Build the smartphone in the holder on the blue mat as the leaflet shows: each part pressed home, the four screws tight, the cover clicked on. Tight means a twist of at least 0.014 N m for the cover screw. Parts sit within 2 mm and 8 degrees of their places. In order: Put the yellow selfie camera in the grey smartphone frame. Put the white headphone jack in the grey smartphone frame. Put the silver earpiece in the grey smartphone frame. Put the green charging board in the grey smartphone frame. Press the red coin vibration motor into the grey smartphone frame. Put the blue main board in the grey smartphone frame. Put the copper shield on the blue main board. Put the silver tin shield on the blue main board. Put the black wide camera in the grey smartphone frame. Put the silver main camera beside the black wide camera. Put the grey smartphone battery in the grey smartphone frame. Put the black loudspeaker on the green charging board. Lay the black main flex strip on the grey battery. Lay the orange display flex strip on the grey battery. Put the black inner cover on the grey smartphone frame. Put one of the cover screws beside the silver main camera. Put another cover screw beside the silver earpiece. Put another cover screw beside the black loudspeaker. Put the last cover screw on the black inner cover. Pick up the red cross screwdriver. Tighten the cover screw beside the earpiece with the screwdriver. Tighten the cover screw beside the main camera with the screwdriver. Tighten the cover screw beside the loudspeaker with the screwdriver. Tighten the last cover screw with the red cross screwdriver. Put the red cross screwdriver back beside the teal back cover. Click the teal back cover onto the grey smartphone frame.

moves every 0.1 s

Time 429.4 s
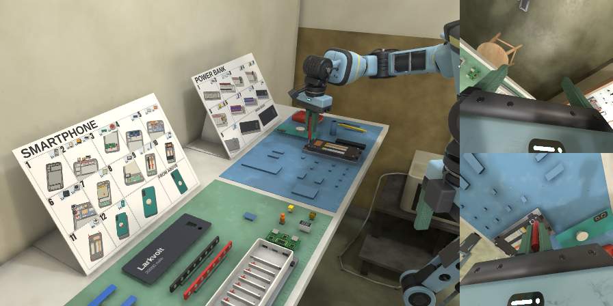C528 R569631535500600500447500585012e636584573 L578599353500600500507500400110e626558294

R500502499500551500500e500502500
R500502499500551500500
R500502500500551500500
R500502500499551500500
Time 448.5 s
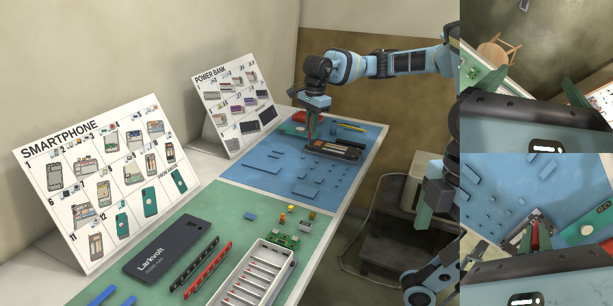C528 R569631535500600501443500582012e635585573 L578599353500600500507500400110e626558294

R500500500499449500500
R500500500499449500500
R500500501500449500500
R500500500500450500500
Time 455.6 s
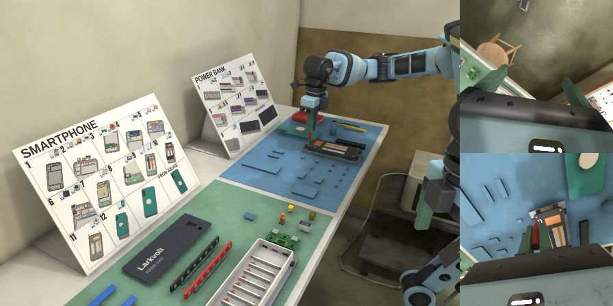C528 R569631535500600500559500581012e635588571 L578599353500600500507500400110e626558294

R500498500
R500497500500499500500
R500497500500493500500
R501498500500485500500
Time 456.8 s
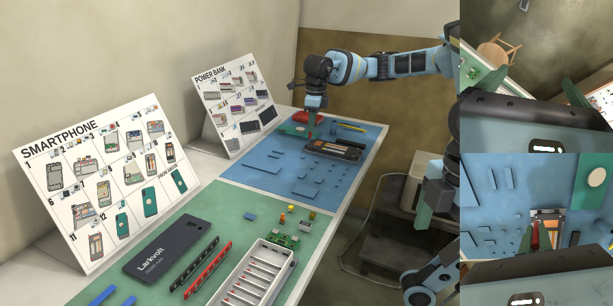C528 R569630535500600500535500594012e636587572 L578599353500600500507500400110e626558294

R500504500
R500504499
R500504499
hold
R500504499500501500500
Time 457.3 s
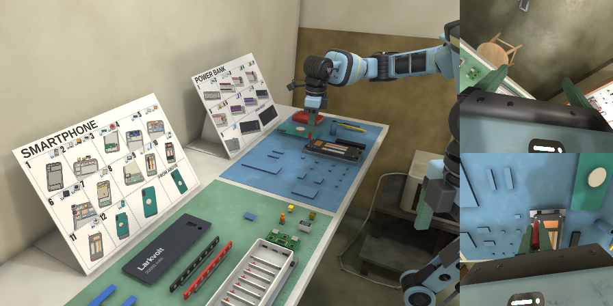C528 R569631535500600500535500594012e636587572 L578599353500600500507500400110e626558294

R500504499500509500500
R500504500500516500500
R500504500500520500500
R500504500500521499500
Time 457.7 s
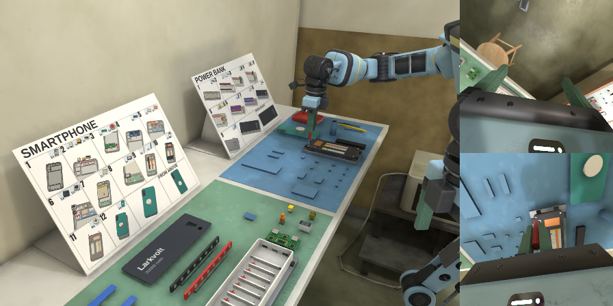C528 R569631535500600500553500585012e636588572 L578599353500600500507500400110e626558294

R500504500500520499500
R500505500500520500500
R500504500500521500500
R500504500499520500500
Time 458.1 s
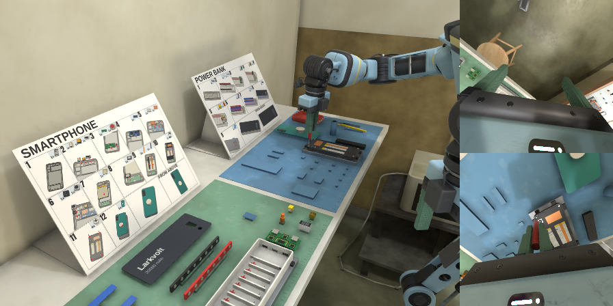C528 R569631535500600500576500565012e635589571 L578599353500600500507500400110e626558294

R500504500499512500500
R501504500500504500500
hold
hold
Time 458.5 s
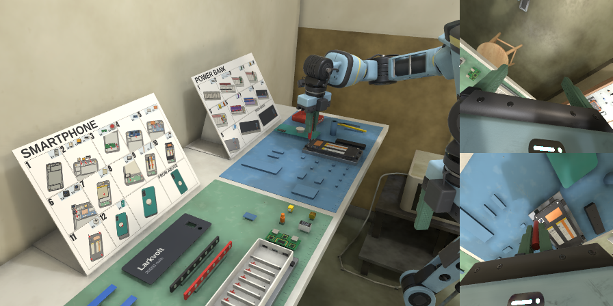C528 R569631535499600500582501557012e636589571 L578599353500600500507500400110e626558294

R500502500
R500500500
R500498500
R500496500500499499500
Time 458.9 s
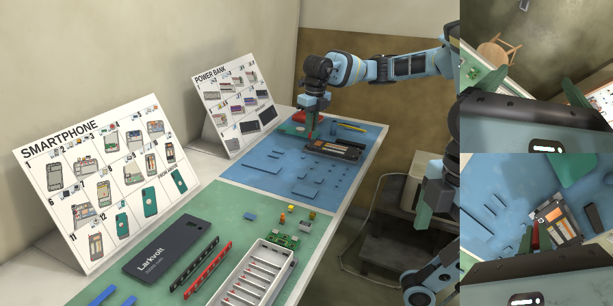C528 R569630535500600500582500557012e636589571 L578599353500600500507500400110e626558294

R500495500500492500500
R501495500500485500500
R503497499500482500500
R506499497500481500500
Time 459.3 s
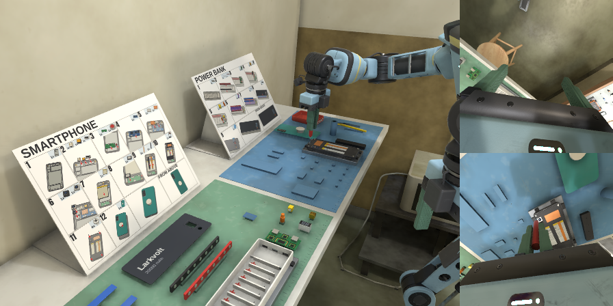C528 R569629534500600500568500574012e635588571 L578599353500600500507500400110e626558294

R509500495500481500500
R513500493500481500500
R517500490500481500500
R520500489500481500500
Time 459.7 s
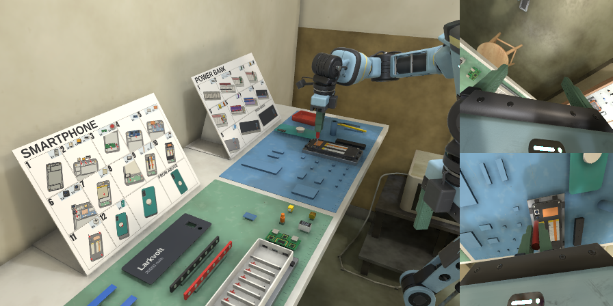C528 R576629531500600500544500590012e638587573 L578599353500600500507500400110e626558294

R521499487500481499500
R522499486500481499500
R523500485499481500500
R523500485499481500500
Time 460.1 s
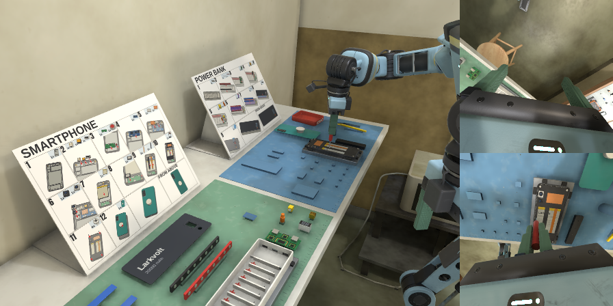C528 R585628525500600500516500599012e642586575 L578599353500600500507500400110e626558294

R523500486500481500500e507495504
R523501486500481499500
R521501487500481499500
R520501488500481500500
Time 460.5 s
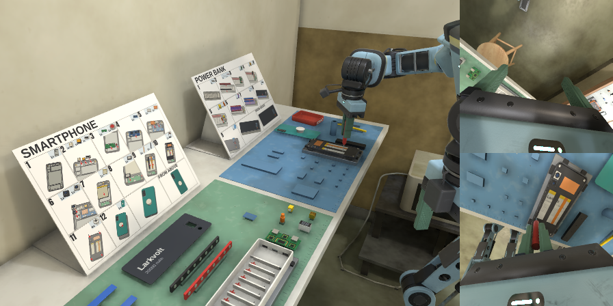C528 R595629519500600500487500599012e645585576 L578599353500600500507500400110e626558294

R517500490500481500500
R514500492499482500500
R510501494499481500500
R507503496500481500500
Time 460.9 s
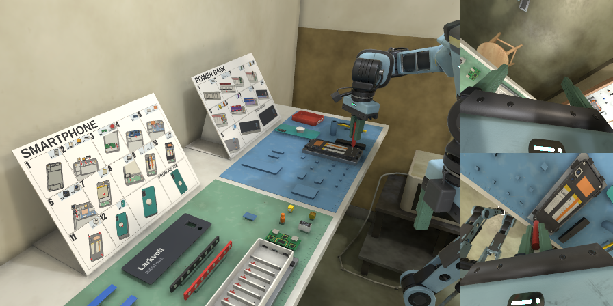C528 R600629516500600500459500591012e647584577 L578599353500600500507500400110e626558294

R504503498500481499500
R501503499500479499500
R500502500500470500500
R500501500500459501500
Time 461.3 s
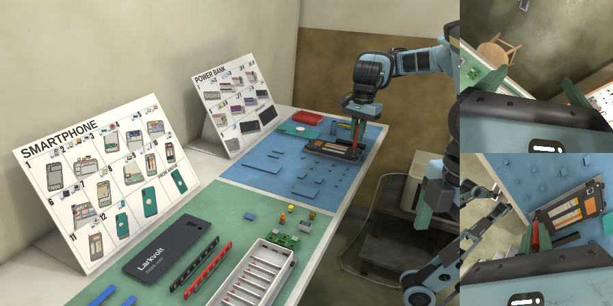C528 R601630515500600500426500567012e647584577 L578599353500600500507500400110e626558294

R500500500500453501500
R500500500500453500500
R500500500500452500500e498494502
R499500500500452500500
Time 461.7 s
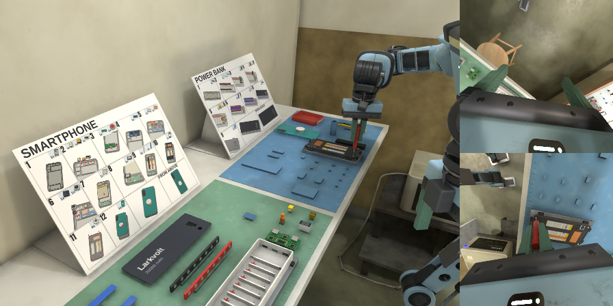C528 R601630515500600500400500502012e647582577 L578599353500600500507500400110e626558294

R500500500500452500500
R500499500500452500500
R500500500500452500500
R500500500500452500500
